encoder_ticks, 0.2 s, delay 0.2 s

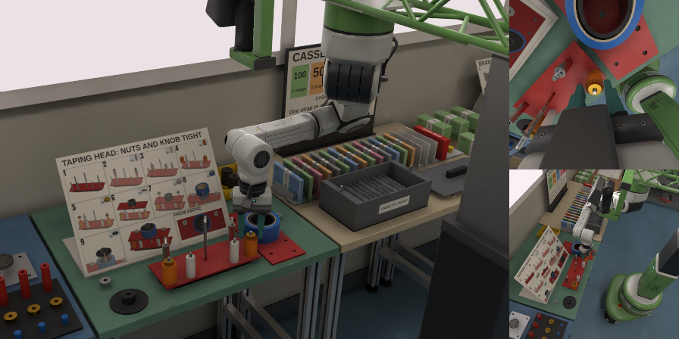R joints 49 60 -122 130 -133 89 -59, 517 116 83, 0 0 -100, -50 -87 0, 37. Torso joints 563. Base. Camera -572 830 931, 74 -49 -46, -54 -84 4
2601,2727,663,3529,537,3058,1374,37,563,0,0,2048

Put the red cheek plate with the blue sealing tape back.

2602,2732,675,3542,548,3070,1377,38,563,0,0,2048
